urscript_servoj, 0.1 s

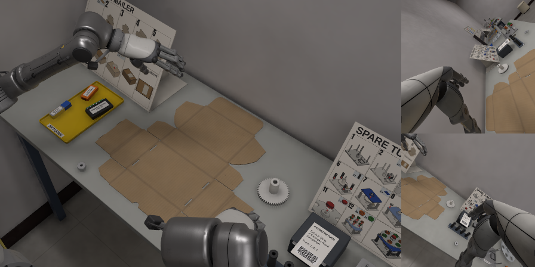R joints -6 91 45 123 -87 91 -147, 395 -400 387, 0 0 -100, 100 0 0, 104, tips 9 -10 133, 25 112 135, 7 113 135, -11 113 131. L joints 52 40 -26 102 67 -61 -21, 752 117 278, 44 -20 -87, -32 87 -36, 104, tips 9 10 133, 25 -112 135, 6 -113 135, -11 -113 131. Torso joints 763. Base. Camera 61 -630 1202, 49 42 -76, 65 -76 0
servoj([-0.0988, 1.5866, 0.7927, 2.1507, -1.5158, 1.5957, -2.5712]) # right
rq_move(0) # right
set_thumb([0.009, -0.010, 0.133]) # right
set_index([0.025, 0.112, 0.135]) # right
set_middle([0.007, 0.113, 0.135]) # right
set_ring([-0.011, 0.113, 0.131]) # right
servoj([0.9023, 0.7022, -0.4553, 1.7833, 1.1716, -1.0582, -0.3736]) # left
rq_move(0) # left
set_thumb([0.009, 0.010, 0.133]) # left
set_index([0.025, -0.112, 0.135]) # left
set_middle([0.006, -0.113, 0.135]) # left
set_ring([-0.011, -0.113, 0.131]) # left
set_torso([0.763])
set_base([0.000, 0.000, 0.0000])

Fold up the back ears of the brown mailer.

servoj([0.8511, 0.7045, -0.3853, 1.7464, 1.3114, -1.2465, -0.4267]) # left
set_base([0.000, 0.000, -0.0002])
